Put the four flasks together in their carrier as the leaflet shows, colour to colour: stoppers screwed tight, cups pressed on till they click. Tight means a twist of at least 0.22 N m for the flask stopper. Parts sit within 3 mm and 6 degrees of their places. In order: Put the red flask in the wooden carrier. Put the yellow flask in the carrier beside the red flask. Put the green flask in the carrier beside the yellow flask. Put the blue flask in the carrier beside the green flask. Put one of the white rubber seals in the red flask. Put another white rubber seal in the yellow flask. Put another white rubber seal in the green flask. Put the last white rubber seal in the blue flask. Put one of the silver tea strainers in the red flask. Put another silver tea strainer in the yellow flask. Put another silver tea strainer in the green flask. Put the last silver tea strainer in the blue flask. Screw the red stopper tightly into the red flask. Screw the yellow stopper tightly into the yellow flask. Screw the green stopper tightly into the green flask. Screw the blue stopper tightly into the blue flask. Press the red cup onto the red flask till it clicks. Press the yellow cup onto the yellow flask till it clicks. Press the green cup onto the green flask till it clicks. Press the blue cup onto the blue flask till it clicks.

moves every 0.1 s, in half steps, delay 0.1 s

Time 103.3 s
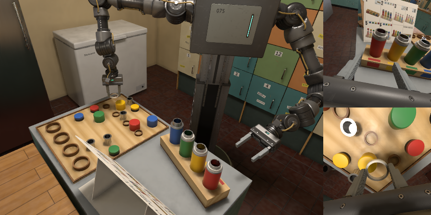C535 R437669520500600500401500487051e425544547 L584655400418537458454500589074e690623468

R566468399500516500500
R568476397500516500500
R570482397500516500500
R572484399502518500500
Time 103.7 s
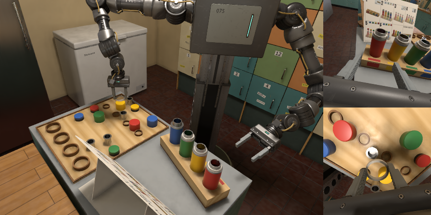C535 R450662500500600499400500498051e423553537 L584655400418538458454500589074e690623468

R574486399502518500500
R574486401500518500500
R576482403500516500500e521558379
R578476407500518500500e528540371
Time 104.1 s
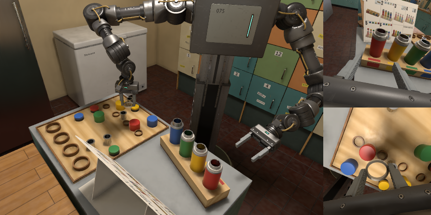C535 R464660481501600500400501510051e424566516 L584655400418538458454500589074e690623468

R580470410500518500500e534514364
R584466416500518500500e542494362
R589460420500516500500e552472358
R593460428502516500500e562460359
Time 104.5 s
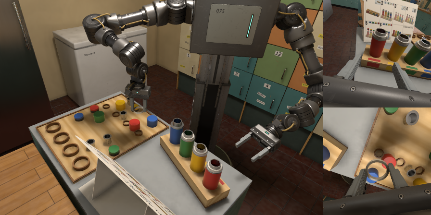C535 R480654463501600499402501521051e432566490 L584655400418538458454500589074e690623468

R601464436502516500490e576446359
R608472443500514500490e588438364
R612478449500514500490e603438371
R610486457500512500500e607450387
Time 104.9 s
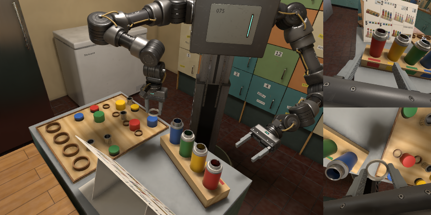C535 R500647451500600500405500531050e448555463 L584655400418538458454500589074e690623468

R601496466500510500500
R585506476500508500500
R559514485
R536520492500504498500
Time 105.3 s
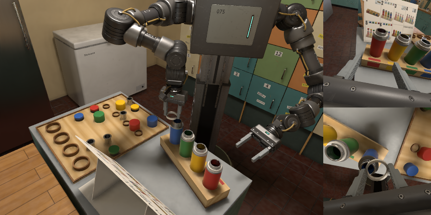C535 R518647445499600500407499537050e465553449 L584655400418538458454500589074e690623468

R516514495
hold
hold
hold
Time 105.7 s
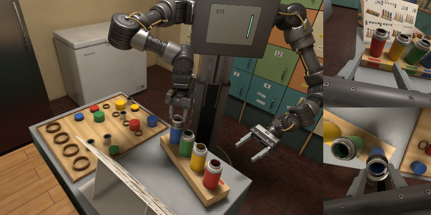C535 R521649444500600500408500539050e466555448 L584655400418538458454500589074e690623468

R498502500
R498504500500502500500
R498508502500514500500
R500508502500530500500
R500510500500540500500
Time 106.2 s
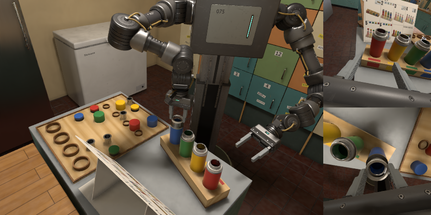C535 R521650444500600500410500544050e466556448 L584655400418538458454500589074e690623468

R500510500500538500500
R500508500500526500500
hold
hold
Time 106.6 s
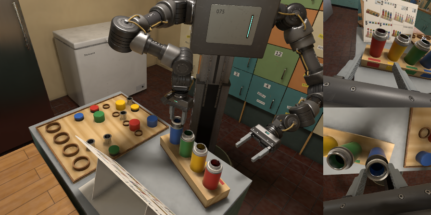C535 R521652444500600500422500562050e466558448 L584655400418538458454500589074e690623468

hold
R500508500
R500518500
R500522502
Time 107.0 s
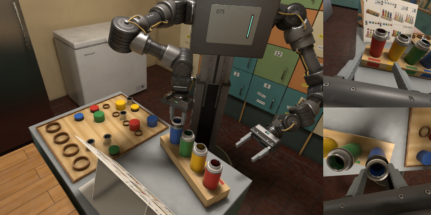C535 R521653444500600500422500562050e466558448 L584655400418538458454500589074e690623468

R500518502500500500515
R500510500500500500512
hold
hold
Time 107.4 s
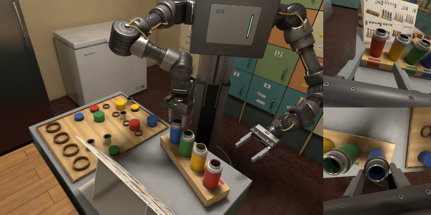C535 R521656444500600500422500562062e466561448 L584655400418538458454500589074e690623468

R500496500
R500484500e502482498
R498468500500500500489e498466498
R482458499e484464509
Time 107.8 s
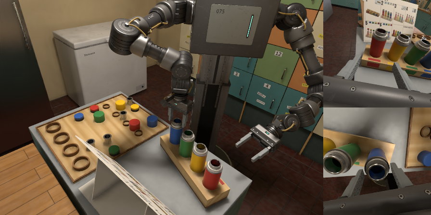C535 R521653444500600500422500562051e466558448 L584655400418537458454500589074e690622468

R460460500500502500500e463464524
R430468497500504500500e438474545
R404480496500504500500e421480563
R388498501500504500500e415490576
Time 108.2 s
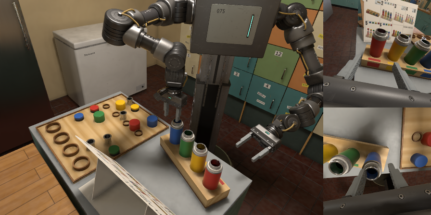C535 R509647443500600500423500564051e456553456 L584655400418537458454500589074e690623468

R386512505500506500500e421500579
R392530509500506500500
R394542511500506500500
R396550512500506500500
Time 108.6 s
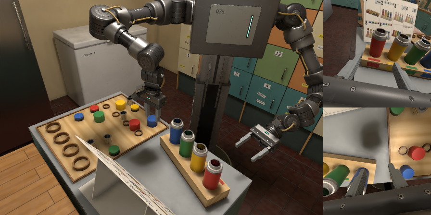C535 R488651445500600500425500566051e441555472 L584655400418538458454500589074e690623468

R398552512500508502500
R398552512500508502500
R396550512500506500500e469514559
R396548510498506500500e472508555
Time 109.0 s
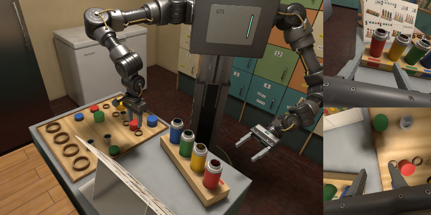C535 R468662447500600501428500570051e433559484 L584655400418538458454500589074e690623468

R394548511498506500500
R396548512498506502500
R402546512500506500500
R416544510
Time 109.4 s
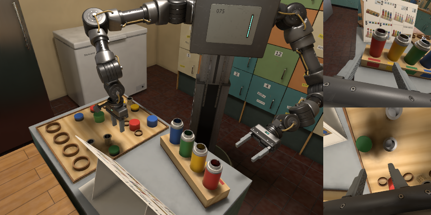C535 R448671449500600500431500573051e430562492 L584655400418538458454500589074e690623468

R434540507500504500500
R458534506
R476528503
R490516500
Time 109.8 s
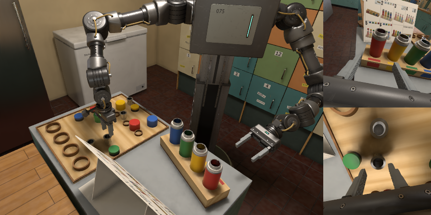C535 R438678450501600501432500574051e430565493 L584655400418538458454500589074e690623468

R496506500
hold
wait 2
R502512500
R502524500
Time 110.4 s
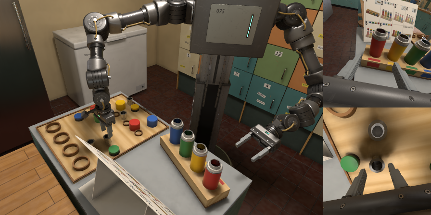C535 R438679450500600500432500574051e430566493 L584655400418538458454500589074e690623468

R500530500
R498526500
R500516500
hold
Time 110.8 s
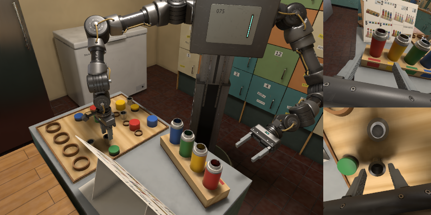C535 R438684450500600500432500574051e432569491 L584655400418538458454500589074e690623468

hold
R500500500498500500460
R500500500498500500460
R500500500500500500460
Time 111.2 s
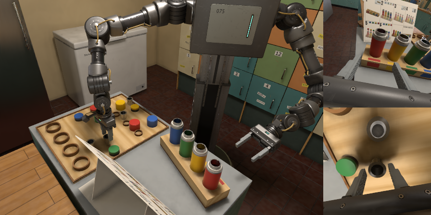C535 R438685450500600500432500574040e431569492 L584655400418538458454500589074e690623468

R500500500500500500490
R500496500500500500490
R500478500500500500490
R500458500
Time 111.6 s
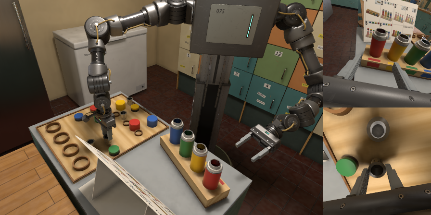C535 R438684450500600500432500574040e431568492 L584655400418538458454500589074e690623468

R500442500e489462513
R500440500e489462517
R500456500
R500482502
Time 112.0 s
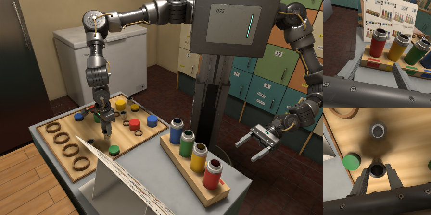C535 R438675450500600499432501574040e429563494 L584655400418538458454500589074e690623468

hold
hold
hold
R516494491
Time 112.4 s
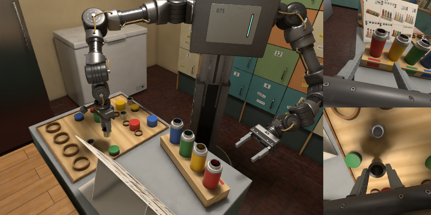C535 R438673450500600500432500574040e429562495 L584655400418538458454500589074e690622468

R533490481
R556482464
R572478455
R586472446
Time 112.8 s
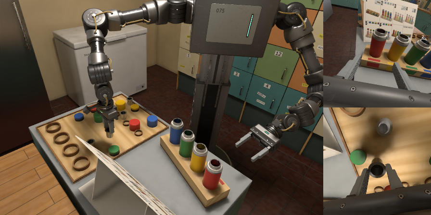C535 R445670446500600500433500574040e431561490 L584655400418538458454500589074e690622468

R594470442
R596468440e541490424
R598468440
R596468442
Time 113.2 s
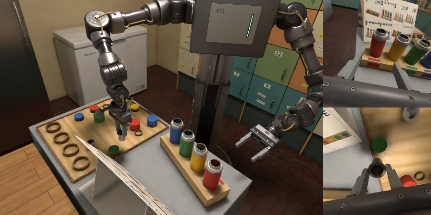C535 R463665435500600500432500574040e438560476 L584655400418538458454500589074e690623468

R598468442
R598466442
R598464440
R596462440e571482427
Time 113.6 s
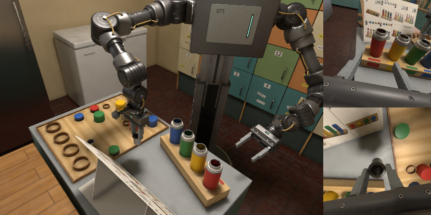C535 R482658423500600500432500574040e449559462 L584655400418538458454500589074e690623468

R594462440e573478433
R594460440
R594458440
R592456440
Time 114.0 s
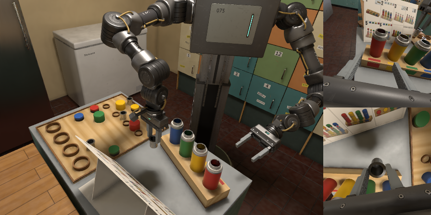C535 R500651411500600500432500574040e464555449 L584655400418538458454500589074e690622468

R592454440e590464446
R592454440e596454450
R594458442 Le500504500
R598464444
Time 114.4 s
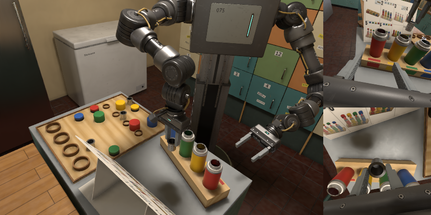C535 R518642399500600500432500574040e483548440 L584655400418538458454500589074e690622468

R600474448
R604480449
R602490456
R593500464
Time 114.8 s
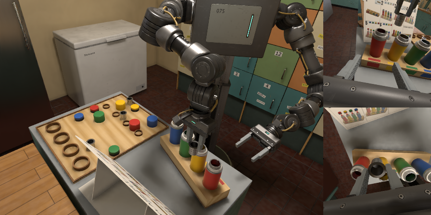C535 R537637389500600500433500574040e505548434 L584655400418538458454500589074e690623468

R577508471
R553514482
R532516489
R514512493
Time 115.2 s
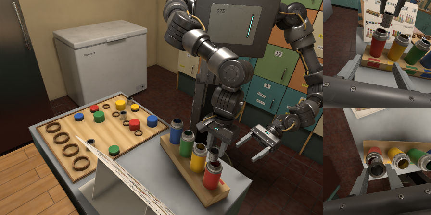C535 R551639384500600500432500574040e520551433 L584655400418538458454500589074e690623468

hold
hold
hold
R498502502
R498506502
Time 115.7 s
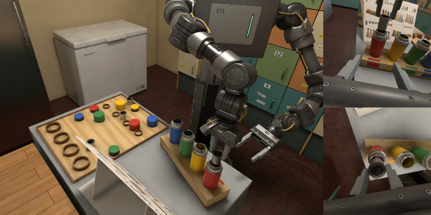C535 R552640384500600500432500574040e521551433 L584655400418538458454500589074e690623468

R498512500
R498518500
R500524500
R500528500
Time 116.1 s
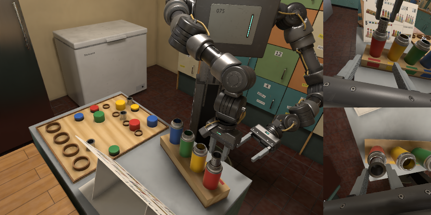C535 R552643384500600500432500574040e521554433 L584655400418538458454500589074e690623468

R500534500
R500536500
R500532500
R500524502
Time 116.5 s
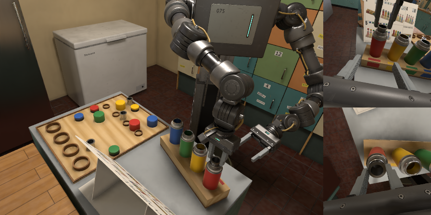C535 R552650384500600500432500574040e523558433 L584655400418538458454500589074e690623468

R500512500
hold
hold
hold
R500500502500500502514
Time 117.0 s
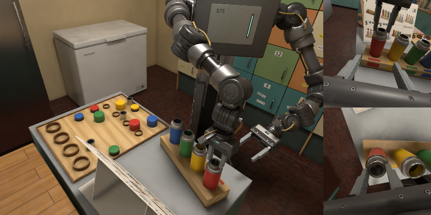C535 R552651384500600500432500574040e524560434 L584655400418538458454500589074e690623468

R500500502500500502511
R500500502500500500500
hold
R496494502
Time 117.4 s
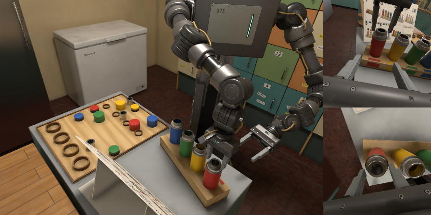C535 R552651384500600500432500574054e524560434 L584655400418538458454500589074e690623468

R494482504
R481474517500500500507
R462472538e418462498
R438476559e384466503
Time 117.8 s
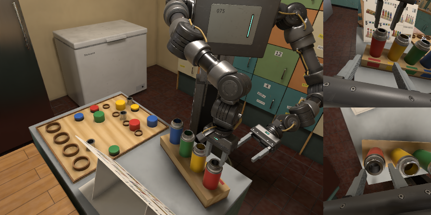C535 R549648387500600500432500574051e515555433 L584655400417537458454500589074e690623468

R423480573e370470514
R417486582
R414490588
R416498590
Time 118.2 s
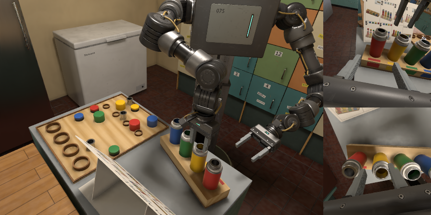C535 R533644402500600499432501574051e490551437 L584655400418538458454500589074e690623468

R416504590
R416510590
R418516590
R420520590
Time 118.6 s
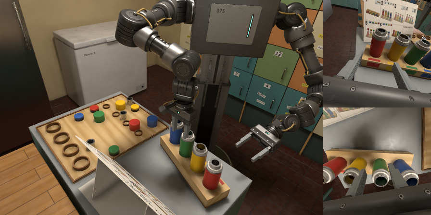C535 R518646419500600499432501574051e469552446 L584655400418538458454500589074e690623468

R422524591
R424526589e421514561
R424530589e425514565
R424532589e427516571
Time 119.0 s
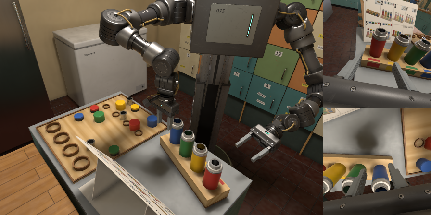C535 R502651436500600499432500574051e453554458 L584655400418537458454500589074e690623468

R426534591
R426532589
R426536593
R428534589
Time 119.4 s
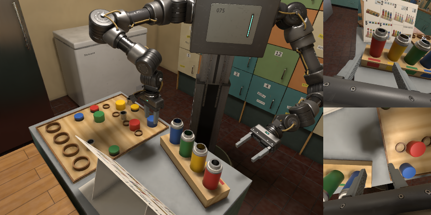C535 R488658454500600500432500574051e439559475 L584655400418538458454500589074e690622468

R428534591
R428534591
R426534591
R426532589
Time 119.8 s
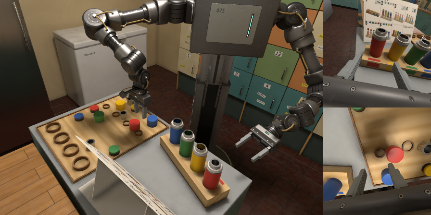C535 R474664472500600500432500574051e428562496 L584655400418538458454500589074e690622468

R426532589
R428534589
R428536587
R433536581
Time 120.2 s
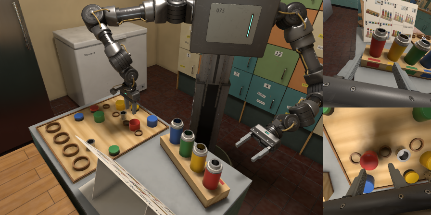C535 R461670487500600500432500574051e424561514 L584655400418538458454500589074e690622468

R443534569
R458532550
R473530529
R487522515
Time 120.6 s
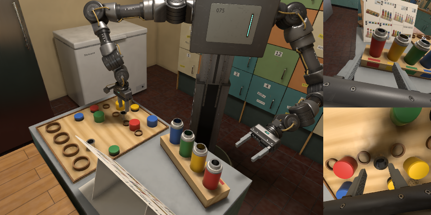C535 R451678500500600500432500574051e423560529 L584655400418538458454500589074e690622468

R496512504
hold
hold
hold
hold
